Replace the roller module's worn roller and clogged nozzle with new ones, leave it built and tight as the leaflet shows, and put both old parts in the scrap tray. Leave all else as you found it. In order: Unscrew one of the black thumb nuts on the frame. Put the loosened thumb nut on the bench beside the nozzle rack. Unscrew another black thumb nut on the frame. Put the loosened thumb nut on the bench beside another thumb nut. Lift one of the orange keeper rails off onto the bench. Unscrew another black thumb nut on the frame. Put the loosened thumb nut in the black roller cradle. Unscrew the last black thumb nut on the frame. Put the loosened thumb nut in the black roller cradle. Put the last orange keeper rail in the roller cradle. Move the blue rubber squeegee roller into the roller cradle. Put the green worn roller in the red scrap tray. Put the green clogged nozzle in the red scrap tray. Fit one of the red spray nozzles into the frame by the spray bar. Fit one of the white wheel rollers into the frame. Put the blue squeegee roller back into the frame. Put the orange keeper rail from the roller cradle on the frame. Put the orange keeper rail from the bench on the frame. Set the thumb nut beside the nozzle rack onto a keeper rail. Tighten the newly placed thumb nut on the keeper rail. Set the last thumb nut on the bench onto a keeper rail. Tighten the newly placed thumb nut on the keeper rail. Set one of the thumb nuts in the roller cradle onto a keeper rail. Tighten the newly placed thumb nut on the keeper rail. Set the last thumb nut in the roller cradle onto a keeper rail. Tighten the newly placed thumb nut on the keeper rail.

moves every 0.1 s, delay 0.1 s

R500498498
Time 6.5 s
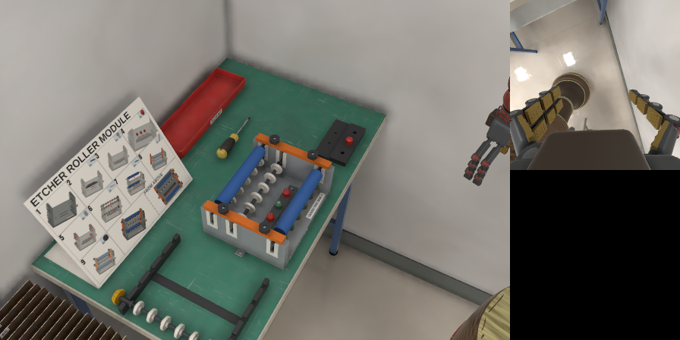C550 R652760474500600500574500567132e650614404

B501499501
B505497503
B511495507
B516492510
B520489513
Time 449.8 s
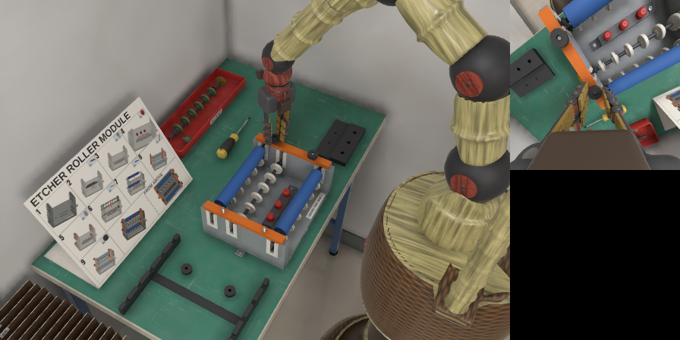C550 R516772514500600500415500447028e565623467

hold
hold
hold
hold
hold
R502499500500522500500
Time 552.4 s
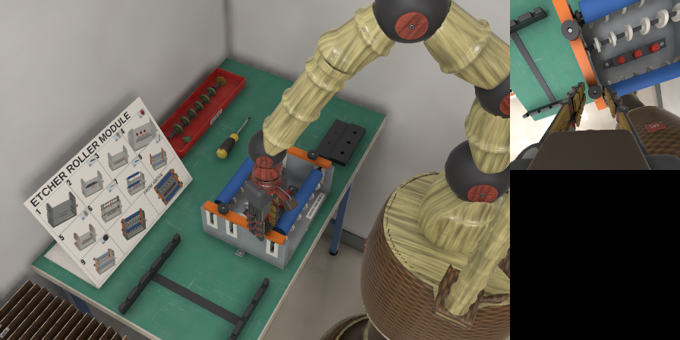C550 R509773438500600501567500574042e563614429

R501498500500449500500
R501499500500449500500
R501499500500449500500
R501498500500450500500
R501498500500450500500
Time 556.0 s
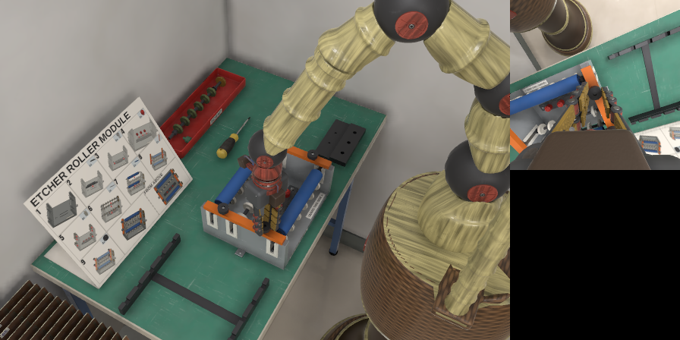C550 R508773438500600499418500442026e562614429

R502498501500550500500
R502498501500551500500
R503498501500551500500
R503498501500551500500
R503498501500551500500
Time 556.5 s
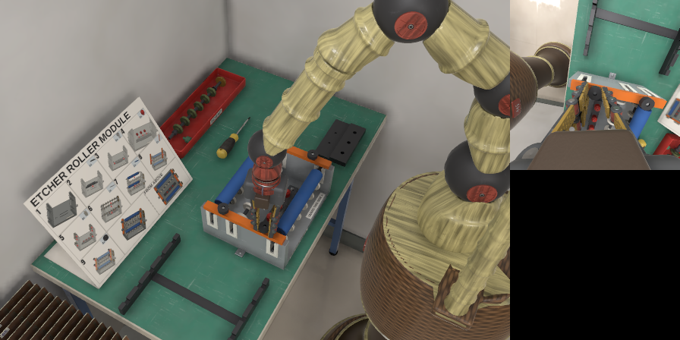C550 R508773438499600499406500533026e562614429

R503498501500551500500
R504498501500551500500
R504498500500551500500
R504498500500551500500
R504497500500551500500
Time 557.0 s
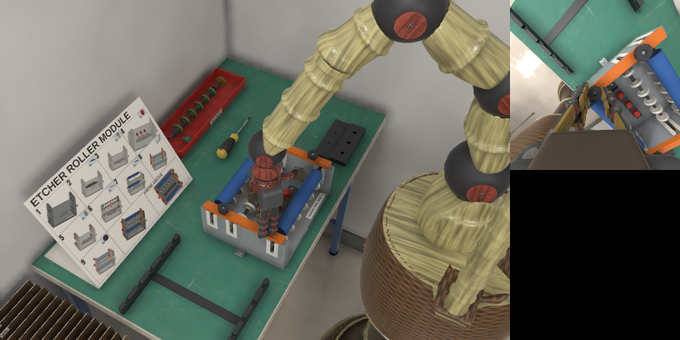C550 R508773438499600500474500596026e563614429

R504497500500551500500
R504497499499550500500
R504497499499550500500
R504497499499551500500
R504497499499551500500
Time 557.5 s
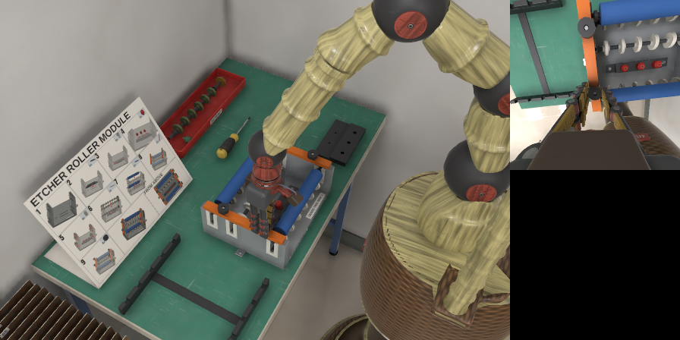C550 R508773438499600501564500577026e563614429

R504497499499551500500
R503497498499551500500
R503497498499551500500
R503497498499550501500
R502497498499550501500
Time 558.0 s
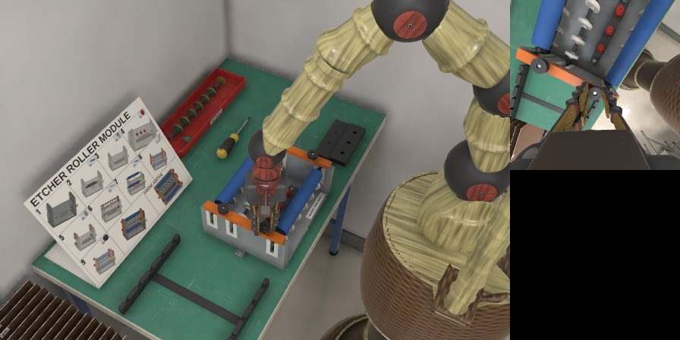C550 R508773438500600501600500492026e562614429

R502497498499551501500
R502497498499551501500
R502497499500551501500
R501497499500551500500
R501497499500547500500
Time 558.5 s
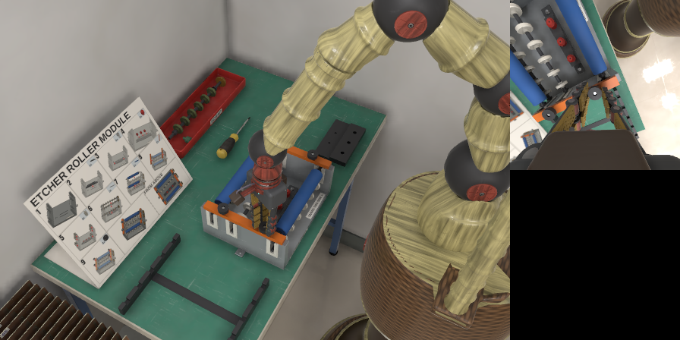C550 R508773438501600501551500414026e562614429

R501497499500529500500
R501497499500511501500
hold
hold
R501497500500499500515
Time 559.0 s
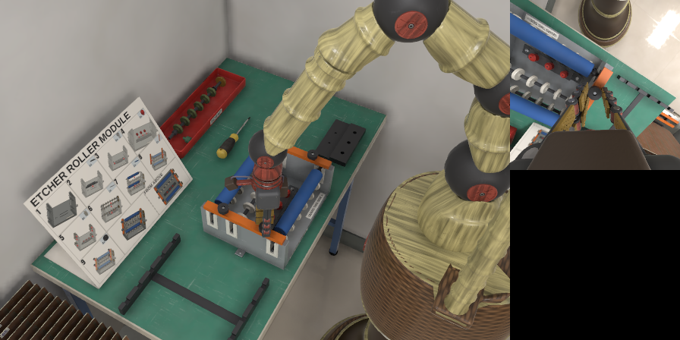C550 R508773438501600500507500400026e562614429

hold
hold
hold
hold
hold
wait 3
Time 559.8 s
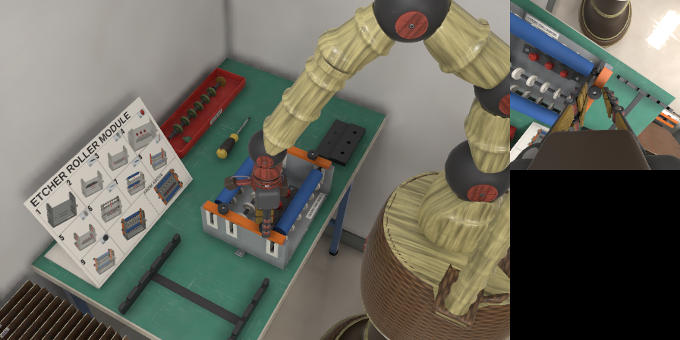C550 R508772438501600500507500400035e563614429

hold
hold
hold
R502499500500496500500
R502499500500479500500
R501499500500460500500
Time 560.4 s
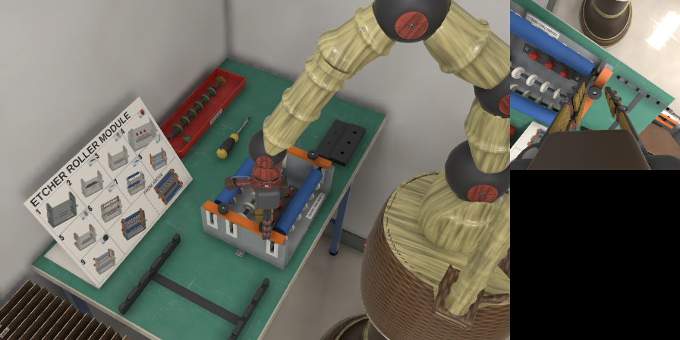C550 R508773438501600500510500400042e562614429

R501499500500451500500
R501498500500449500500
R502498500500449500500
R502498501500449500500
R501499501499449500500
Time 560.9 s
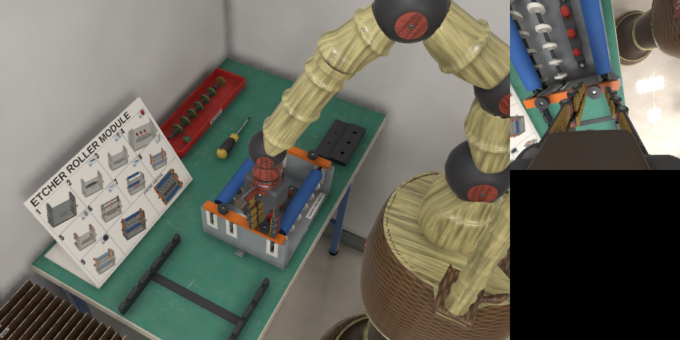C550 R508773437500600501582500443042e562614429

R501498501499450500500
R501498501500450500500
R502498500500449500500
R502499500500449500500
R502499500500449500500
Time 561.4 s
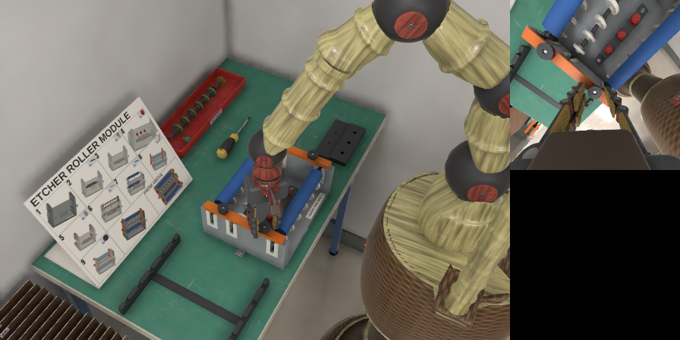C550 R509773437500600501594500535042e562614429

R501498501500449500500
R501498501500450500500
R501498501500450500500
R502499500500449500500
R502499500500449500500
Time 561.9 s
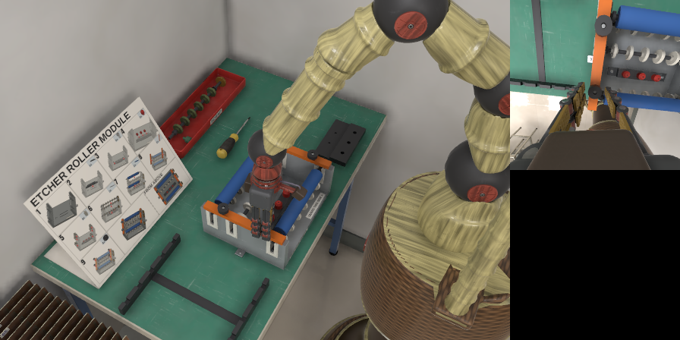C550 R509773438500600500535500594042e562614429

R502499500500449500500
R501498500500450501500
R501498500500450501500
R502498501500449500500
R502498501500449500500
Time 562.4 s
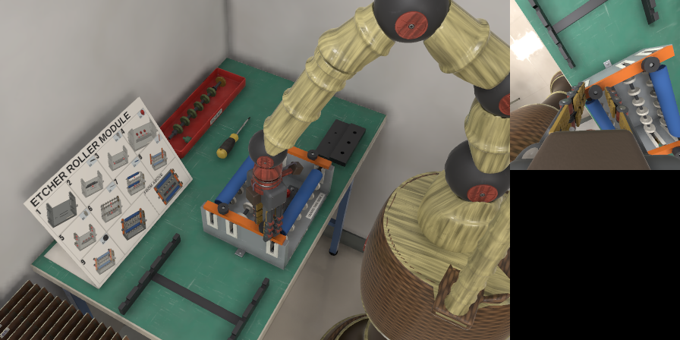C550 R509773438499600500436500576042e562614429

R501498500500449500500
R501499500500449500500
R501499500500450500500
R501498500500450500500
R502498500500449500500
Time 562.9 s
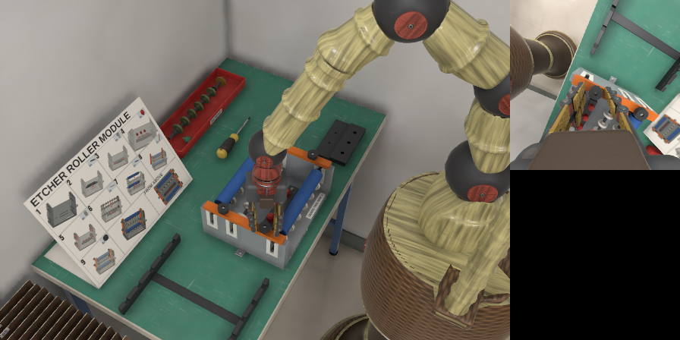C550 R508773438500600499400500491042e562614429

R502499500500449501500
R502499501500449501500
R501498501500453500500
R501498500500471500500
R501499500500490500500
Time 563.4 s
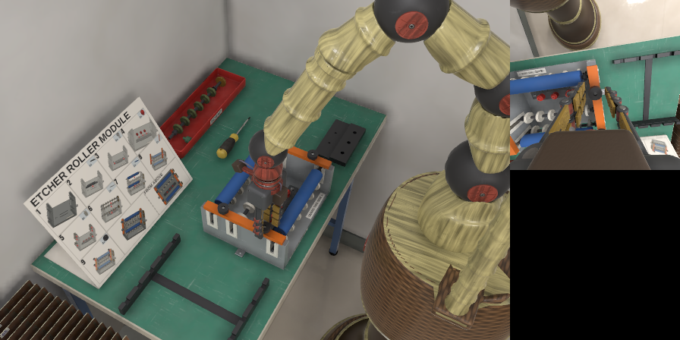C550 R508773438500600500442500418042e562614429

hold
R502498501500500500476
hold
hold
hold
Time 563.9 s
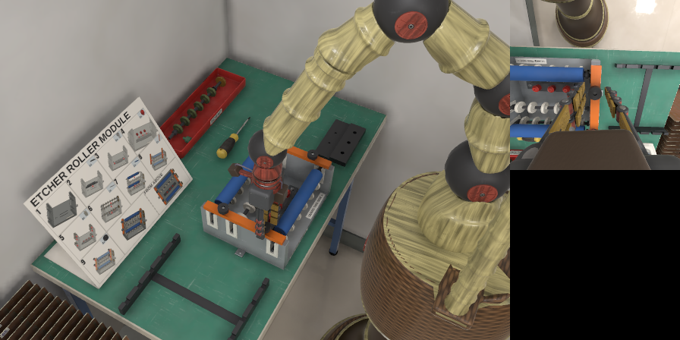C550 R508773438501600500457500410041e562614429

hold
hold
hold
hold
hold
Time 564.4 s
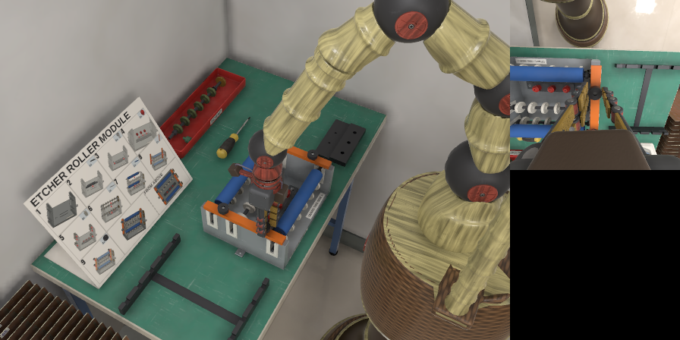C550 R508773438501600500457500410028e562614429

hold
R501499500500522500500
R501499500500543500500
R501499500500550500500
R501499501500550500500
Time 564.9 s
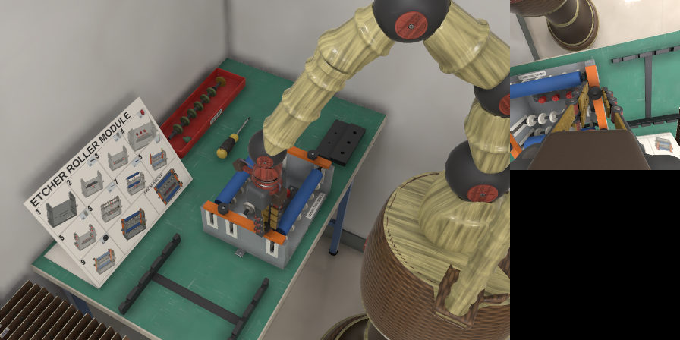C550 R508773438500600499431500428028e562614429

R502499501500551500500
R502499501500551500500
R502499501500551500500
R503499501500551500500
R503499501500551500500
